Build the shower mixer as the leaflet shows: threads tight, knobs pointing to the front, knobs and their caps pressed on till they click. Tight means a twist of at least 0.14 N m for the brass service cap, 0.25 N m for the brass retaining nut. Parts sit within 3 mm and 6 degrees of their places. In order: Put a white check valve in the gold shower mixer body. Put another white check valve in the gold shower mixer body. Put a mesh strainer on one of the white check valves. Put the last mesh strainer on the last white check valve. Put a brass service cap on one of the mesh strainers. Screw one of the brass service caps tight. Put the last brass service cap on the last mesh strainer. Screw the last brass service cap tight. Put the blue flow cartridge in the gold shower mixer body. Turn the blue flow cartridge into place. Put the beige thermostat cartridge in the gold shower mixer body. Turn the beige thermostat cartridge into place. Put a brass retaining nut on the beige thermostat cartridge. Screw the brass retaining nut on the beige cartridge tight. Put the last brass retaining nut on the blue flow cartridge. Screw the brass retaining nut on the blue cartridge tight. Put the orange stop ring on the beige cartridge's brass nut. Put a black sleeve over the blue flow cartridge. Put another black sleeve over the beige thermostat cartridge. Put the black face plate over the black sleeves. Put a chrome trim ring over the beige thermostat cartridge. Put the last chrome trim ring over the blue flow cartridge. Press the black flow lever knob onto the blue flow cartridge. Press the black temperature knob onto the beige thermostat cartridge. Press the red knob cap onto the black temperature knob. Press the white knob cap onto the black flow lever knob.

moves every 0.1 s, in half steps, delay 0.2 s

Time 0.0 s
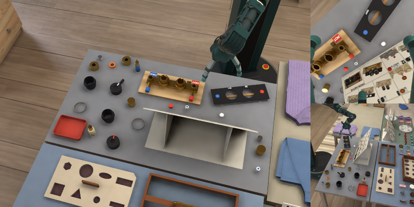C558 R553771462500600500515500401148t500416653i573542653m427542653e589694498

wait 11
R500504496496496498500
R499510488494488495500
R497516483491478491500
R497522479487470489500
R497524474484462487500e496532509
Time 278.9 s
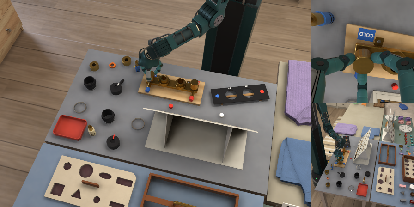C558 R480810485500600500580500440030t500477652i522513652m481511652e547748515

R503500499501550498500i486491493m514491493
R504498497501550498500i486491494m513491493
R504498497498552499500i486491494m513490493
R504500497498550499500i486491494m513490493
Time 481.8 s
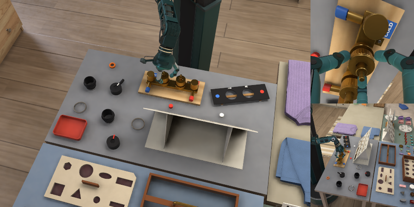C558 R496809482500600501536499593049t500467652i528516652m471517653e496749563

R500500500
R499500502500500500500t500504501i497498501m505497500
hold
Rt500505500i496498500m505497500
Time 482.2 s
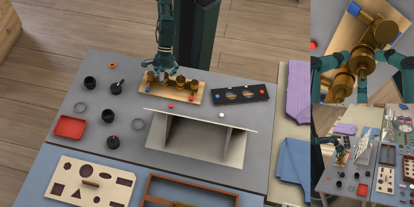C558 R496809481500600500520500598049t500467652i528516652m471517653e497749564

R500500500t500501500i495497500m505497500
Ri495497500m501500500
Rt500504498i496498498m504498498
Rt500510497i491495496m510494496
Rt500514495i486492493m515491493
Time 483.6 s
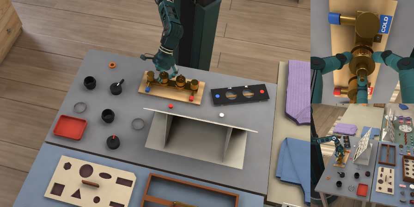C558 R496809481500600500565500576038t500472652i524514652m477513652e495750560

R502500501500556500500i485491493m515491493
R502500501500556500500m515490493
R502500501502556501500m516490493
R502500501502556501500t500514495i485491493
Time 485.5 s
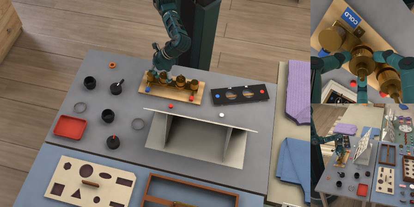C558 R496809481500600501600500495045t500469653i526515652m474515653e498751544

hold
R500500500498478499500i501501500
R500500500498442499500
R501500503500414500500
R499500502500402500500
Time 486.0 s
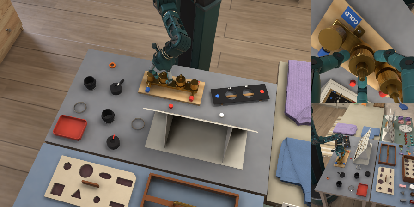C558 R496809481500600500600500500049t500467653i528516653m471517653e498751545

R499500502500400500500
R499500502498402499500
R500500500498404499500
R500500500498406499500
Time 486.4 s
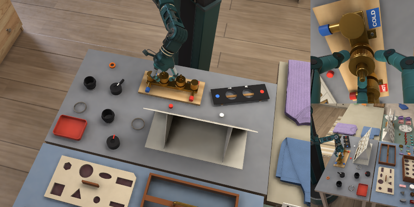C558 R496809481500600501579499562050t500467653i529516653m471517653e495750556

R498498499497424501500
R498498499497458501500
hold
hold
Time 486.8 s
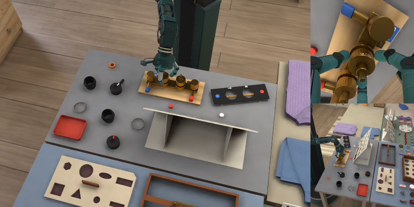C558 R496809481500600501526500596050t500467653i529516653m471517653e496749564

Rt500506500i495497500m505497500
hold
Rt500506500
Rt500501500i499500500m505497500
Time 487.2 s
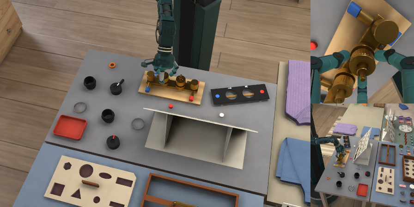C558 R496809481499600500520500598048t500468653i528516653m472516653e497749564

R500500500501510498500t500505498i494497498m506497498
R499502502501530498500t500510496i488493495m512493495
R500502500500548500500t500511496i487492495
R500500500499556502500
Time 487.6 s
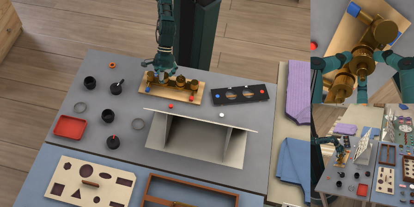C558 R496809481500600500523500597042t500471653i526515653m476514653e497749564

R500498500500558500500
R500498500500556500500
R502500501500556500500
R502498501500556500500
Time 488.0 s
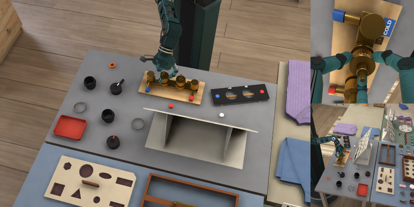C558 R496809481500600500557500582039t500472653i524514652m476514653e495750561

R499498502502556501500t500511496i488492495m512493495
R501498503502556501500t500510496i489493495m511493495
R501498503500556500500i489493495
R501500503500556500500i489493495
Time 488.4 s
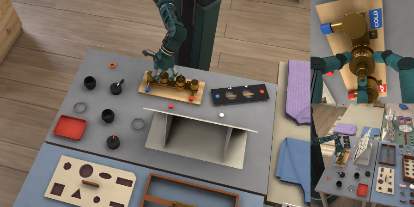C558 R496809481500600500584500554039t500472652i524514652m476514653e496750555

R501498503500556500500t500512496i487492495m513492494
R501498503502556501500t500510497i489493496m511493495
R500498500503546499500t500512496i488492495m513492494
R500498500503524499500t500513495i486491494m515491493
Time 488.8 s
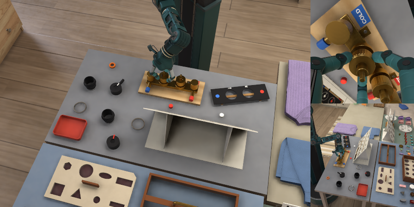C558 R496809481500600499599500516039t500472652i524514652m476514653e497751549

R501498503500506500500t500510496i489493495m511493495
Ri489493495m511493495
R501498503500500500500t500511496i487492495m513492494
Rt500513495i486491494m515491493
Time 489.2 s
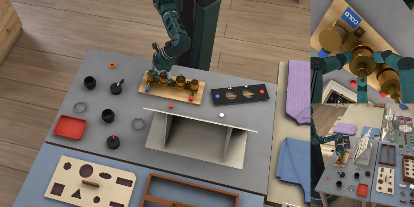C558 R496809481500600500600500495039t500472652i524514652m476514652e498751545

Rt500507498i492495497m508495497
Rt500501500i499500500m501500500
Rt500499500i501500500m499501500
Rt500498500i501501500m499501500
Ri502501500m498501500
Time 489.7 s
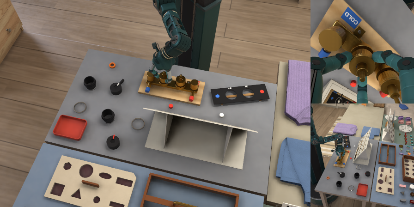C558 R496809481500600500600500495041t500471653i525514653m475514653e498751545

R500500500t500498500i503502500m498501500
Rt500497500m498501500
hold
hold
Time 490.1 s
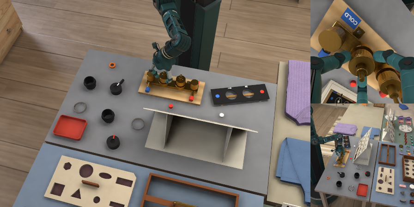C558 R496809482500600500600500495046t500469653i527516653m473516653e498751545

hold
R500500500500482500500
R500500500500446500500
R499500502500416500500
R499500502500402500500
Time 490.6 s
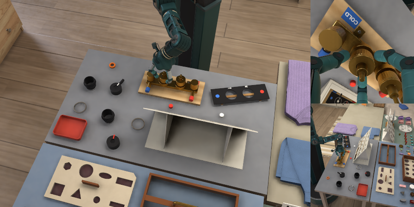C558 R496809481500600500600500499049t500466653i528516653m472516653e498751545

R499500502498400499500
R500500500498402499500
R500500500498402499500
R500500500498404499500
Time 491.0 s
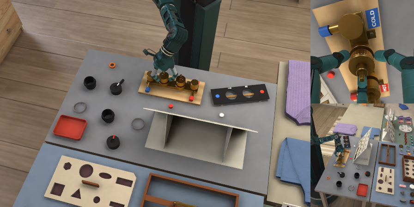C558 R496809481500600501580500560049t500466653i528516653m472516653e495750556

R501498498498420499500
R501498498498456499500
hold
R497500501500498500500
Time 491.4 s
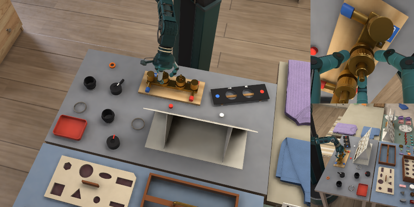C558 R496809481500600501527500596050t500466653i528516653m472516653e496749564

Rt500506500i496498500m505497500
Ri495497500
Rt500506500m505497500
Rt500502499i498499499m503499499
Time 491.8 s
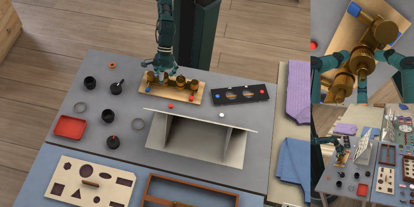C558 R496809481500600500520500598048t500467653i528516653m472516653e497749564

Rt500507497i492495497m509495496
Rt500512495i486492494m515491493
R502502501500508500500t500515494i483490492m518490491
R502500501500528500500m517490492
R502500501500548500500
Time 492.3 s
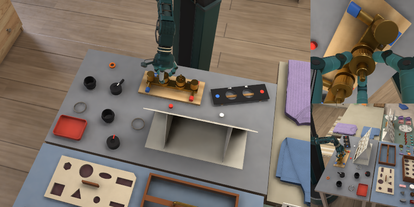C558 R496809481500600500521500598040t500472652i525514652m476514652e497749564

R500500500500556500500
R500498500500558500500
R500498500500558500500
R500500500500556500500
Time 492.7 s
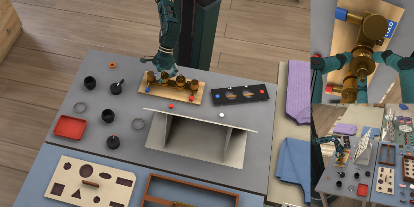C558 R496809481500600500551500586039t500472652i524514652m476514652e495749562

R502500501500556500500
R502498501500556500500
R502498501502556501500
R500500500502556501500
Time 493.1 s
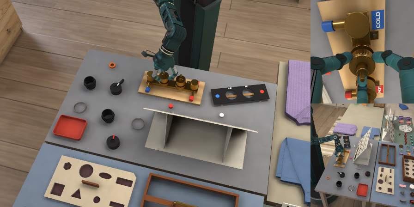C558 R496809481500600499581500558039t500472652i524514652m476514652e495750557

R500500500500556500500
R502500501500556500500
R502500501500556500500
R502500501502546501500
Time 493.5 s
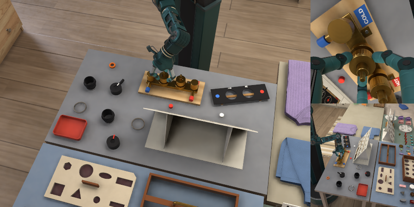C558 R496809481500600499598500522039t500472652i524514652m476514652e497751550

R502500501503526499500
hold
hold
Rt500512496i487492494m514492494
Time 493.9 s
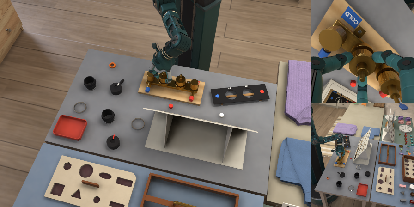C558 R496809481500600500600500495039t500472652i524514652m476514652e498751544

Rt500505498i494497498m506496498
Rt500499500i501500500m499500500
Rt500499500
Rt500499500i501501500m499501500
Rt500498500i502501500m498501500
Ri502501500
Rt500498500
R500500500500498500500t500499500m499501500
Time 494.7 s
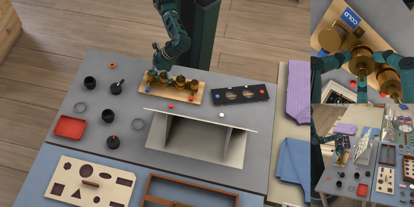C558 R496809481500600501600500495044t500469652i526515652m474515652e498751544

R500500500500468500500i501501500
R500498500498430499500m499501500
R499498502498408499500
R499500502500402500500
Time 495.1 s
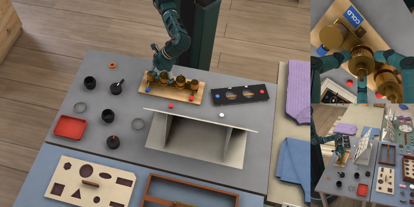C558 R496809481500600501599500510048t500467653i528516652m472516653e498751546

R499500502500402500500
R500500500498402499500
R500500500498404499500
R500500500498406499500
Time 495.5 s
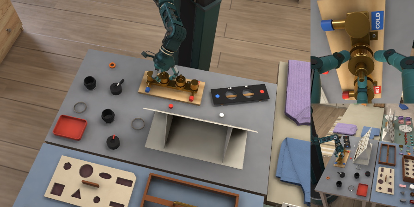C558 R496809482500600501570499572049t500467653i528516652m472516653e495750557

R499498497498432499500
R498498499497470501500
hold
R500500500498500499500t500501500m501499500
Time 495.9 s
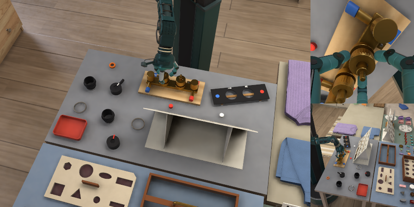C558 R496809481500600501521499598049t500467653i528516652m472516653e497749564

Rt500505500i496498500m504497500
hold
Rt500505500m504497500
Rt500501500i501500500m505497500
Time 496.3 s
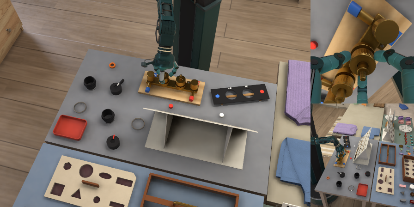C558 R496809481500600500520501598044t500470653i527515652m474515653e497749565

R499502502502516501500m502499500
R501502503502538501500t500505498i494497498m505497498
R500502500500552500500t500511496i488493496m510494495
R498500499500556500500t500510497i490494497m509495496
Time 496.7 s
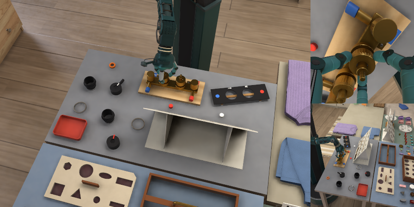C558 R496809481500600500528500596042t500470653i527515652m476514653e497749564

R500500500500556500500t500511496i489494496m510494495
R499500502500556500500
R499500502500556500500t500511496
R499500502500556500500i489493496m511493495
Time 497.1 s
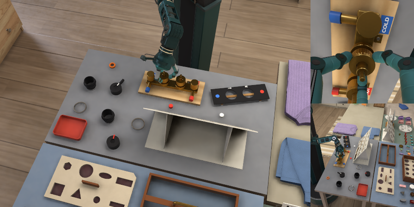C558 R496809481500600500563500578039t500471653i525514652m477513652e495750561

R499498502500556500500t500513495i488492495m512492494
R499498502502556501500t500514495i486491494m514491494
R499498502502556501500t500515495i485491494m515490493
R499498502500556500500i485491494m515490493
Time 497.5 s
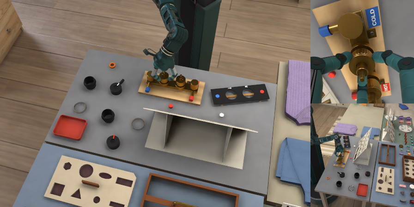C558 R496809481500600499588500547039t500472652i524514652m477513652e496750555

R501498503500556500500i485490494m515490493
R501498503501556498500i486490494m515490493
R501498503501540498500i486490494m515490493
Ri486490493m515490493
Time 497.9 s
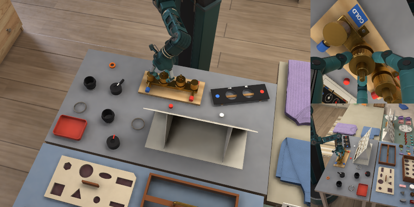C558 R496809481499600499600501508038t500472653i524514652m477513652e497751548

R501498503502504501500i486490493m515490493
Ri486490493m515490493
Ri486490494m515489493
R499500502500500500500i486490494m515489493
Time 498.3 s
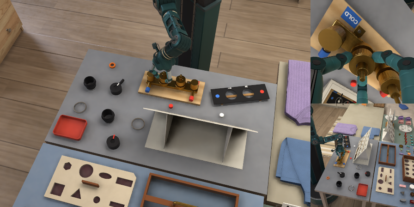C558 R496809481499600500600501494038t500472653i524514652m477513652e498751544

Ri486490493m515489493
Ri486490493m514489493
Ri486490493m514489493
Ri486490493m514489493
Rt500507497i493495497m507494497
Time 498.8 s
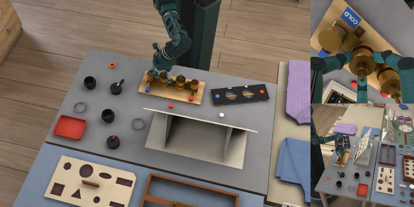C558 R496809481499600500600501494040t500471653i525514652m477513652e498751544

Rt500499500i499500500m501500500
Ri501500500m499500500
Rt500499500i501501500m499501500
Rt500498500i502501500m498501500
Rt500497500i502501500
Rt500497500i502501500m498501500
Rm498501499
hold
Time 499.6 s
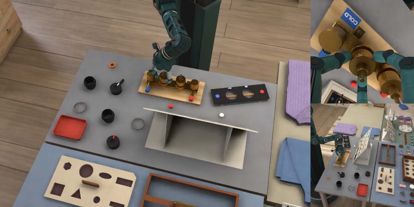C558 R496809481499600500600501494045t500469653i527515652m474515653e498751544

Rm499501500
R500498500500478500500
R500498500501440498500i501500500
R501500503501412498500
R501500503498402499500
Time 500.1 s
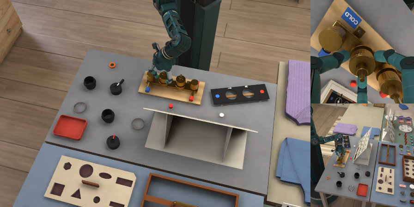C558 R496809481499600500600501499049t500467653i528516652m472516652e498751545

R499500502498400499500
R500500500498400499500
R500500500498402499500
R500500500498406499500
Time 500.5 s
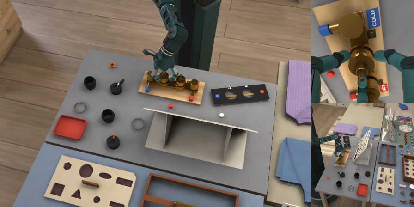C558 R496809481500600501579499561049t500467653i528516652m472516652e495750556

R501500498498424499500
R498500499497458501500
R498498499
hold
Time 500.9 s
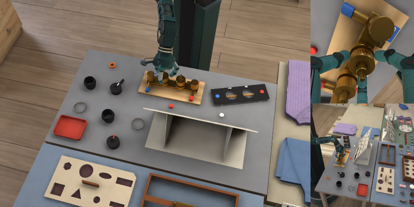C558 R496809481500600501526499597049t500467653i528516652m472516652e496749564

Rt500506499i496498500m504498500
hold
Rt500506500m504498500
Rt500499500i501500500m504498500
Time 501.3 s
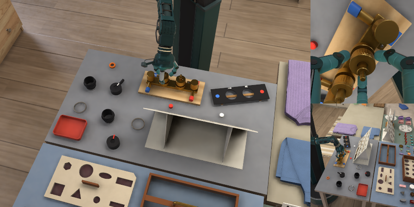C558 R496809481500600500520500598048t500468653i528516652m472516652e497749565

R501502503501510498500t500502499i497498499m503498499
R501502503503532499500t500507497i490494496m509495496
R499502502502548501500t500513496i484491494m514492494
R500500500499556502500t500515494i484490493m515491493
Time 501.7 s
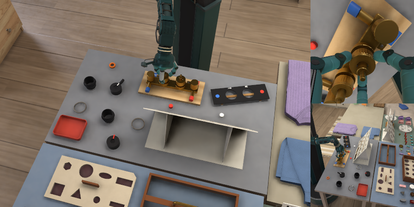C558 R496809481500600500523500597043t500470653i527515652m476514653e497749565

R500500500499556502500i485491494m514492494
R499500502500556500500i485491494
R499500502500556500500t500514495i485491494
R499500502500558500500i486491494
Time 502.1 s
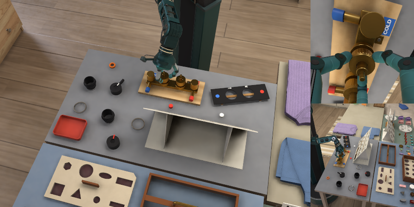C558 R496809481499600500556500583039t500471652i525514652m477513652e495750561

R499500502500556500500
R499500502503556499500i486490494m513491494
R499498502503556499500i486490494m513491494
R499500502500556500500i486490494m513491494
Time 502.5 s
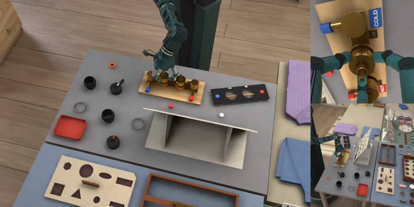C558 R496809481500600499584501554039t500471652i524514652m477513652e495750555

R499500502500556500500i486490494m513491494
R498498504502556501500i486490494m513491494
R498498504502546501500i486490494m513491494
R498498504502524501500i486490494m513490494
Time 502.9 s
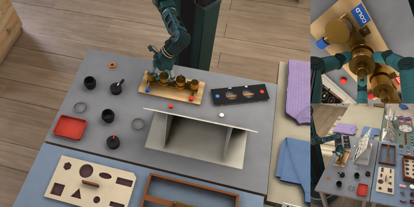C558 R496809481500600499599500516039t500471652i524514652m477513652e497751548

Ri486489494m513490494
R500498504i486489494m513490494
Ri486489494m513490494
R499500502500500500500i487489494m513490494
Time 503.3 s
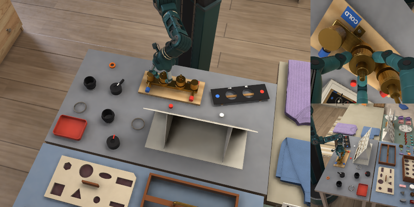C558 R496809481499600500600501495039t500471652i524514652m477513652e498751544

Ri487489494m513490494
Ri487489494m513490494
Ri487489494m513490494
Rt500509497i491492496m509493496
